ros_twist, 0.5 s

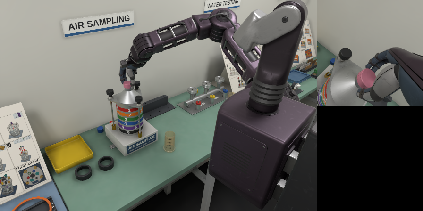R 565 -21 1056, 1 0 -100, 99 -12 1, 42, tips 12 12 104, 20 66 105, 5 66 105, -9 34 51, -18 34 46. Base. Camera -105 468 1487, 60 -59 -54, -69 -72 1

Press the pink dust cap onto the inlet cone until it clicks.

twist: {linear: {x: 0.000, y: 0.000, z: 0.042}, angular: {x: 0.00, y: 0.02, z: 0.00}}
gripper: {position: 0.042}
thumb: {thumb_x: 0.000, thumb_y: 0.000, thumb_z: 0.000}
index: {index_x: 0.000, index_y: 0.000, index_z: 0.000}
middle: {middle_x: 0.000, middle_y: 0.000, middle_z: 0.000}
ring: {ring_x: -0.002, ring_y: 0.002, ring_z: 0.004}
little: {little_x: 0.000, little_y: 0.001, little_z: 0.002}
cmd_vel: {linear: {x: 0.000, y: 0.000}, angular: {z: 0.000}}
